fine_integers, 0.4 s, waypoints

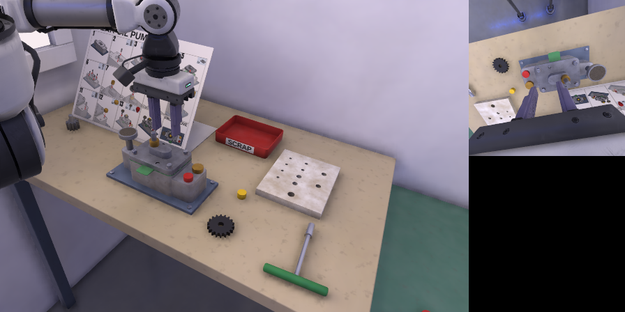R 580 38 171, 0 0 -100, -3 100 0, 38. Base. Camera 124 -335 517, 74 34 -58, 46 -88 7
57993,3812,17141,-459,31408,-36,3760,0,0,0

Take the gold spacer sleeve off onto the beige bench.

58931,8219,13214,-71,31420,-4,3760,1,4,0
